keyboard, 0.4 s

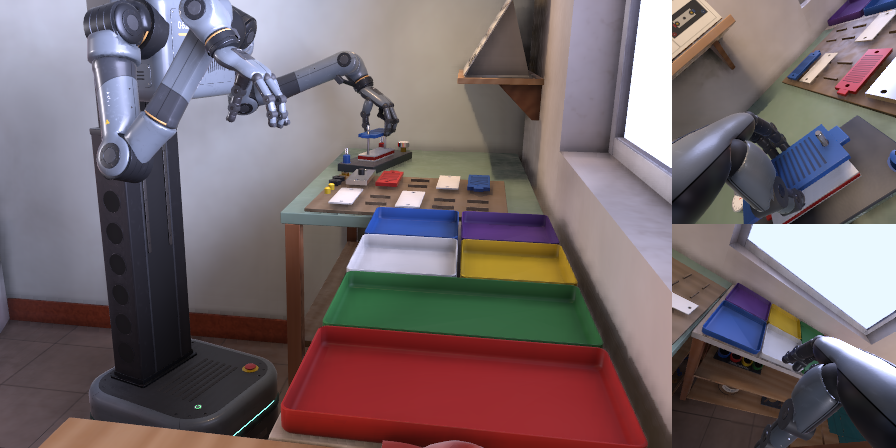R -153 156 1277, 0 100 0, 88 0 -48, 96, tips 17 -13 122, 29 106 123, 6 107 125, -18 107 121. L 128 289 2035, -2 100 -3, -88 0 48, 50, tips 17 -13 124, 27 -80 125, 6 -80 124, -14 -43 57. Base. Camera 1198, 0 28 96, 100 0 0

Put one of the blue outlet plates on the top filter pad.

L> f39 x14
